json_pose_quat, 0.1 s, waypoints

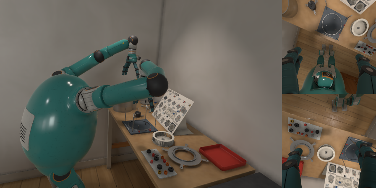R 338 -272 289, 5 3 -100, 2 100 3, 126, tips 0 -75 146, 12 74 147, -12 74 147. L 439 -23 426, 0 0 -100, 0 -100 0, 126, tips 0 75 145, 12 -74 147, -12 -74 147. Base. Camera -363 -961 615, 68 69 -25, 73 -68 8
{"right": {"position": [0.338, -0.272, 0.289], "rotation": [0.023, 0.011, 1.000, 0.014], "gripper": 0.126, "thumb": [0.000, -0.075, 0.146], "index": [0.012, 0.074, 0.147], "middle": [-0.012, 0.074, 0.147]}, "left": {"position": [0.439, -0.023, 0.426], "rotation": [0.001, 1.000, 0.000, 0.002], "gripper": 0.126, "thumb": [0.000, 0.075, 0.145], "index": [0.012, -0.074, 0.147], "middle": [-0.012, -0.074, 0.147]}, "base": [0.000, 0.000, 0.000]}

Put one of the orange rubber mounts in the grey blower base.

{"right": {"position": [0.329, -0.274, 0.293], "rotation": [0.012, 0.005, 1.000, 0.009]}, "left": {"rotation": [0.000, 1.000, 0.000, 0.000]}}
